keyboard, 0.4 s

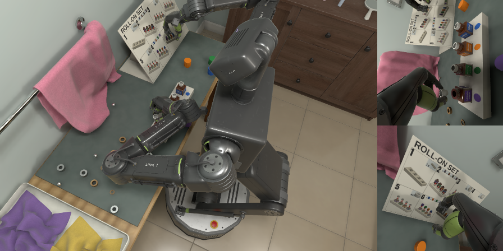R -19 854 953, 0 100 -1, -77 1 64, 33, tips 15 23 124, 23 71 125, 6 71 125, -10 41 66, -21 39 60. L -74 926 565, -50 85 -13, 36 7 -93, 8, tips 15 -30 124, 16 -60 126, 7 -45 63, -10 -42 56, -22 -42 51. Base. Camera 1836, 5 87 49, 100 -6 0

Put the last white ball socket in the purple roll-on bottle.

L> d11 f8 s5 k1 e1 j1 x8
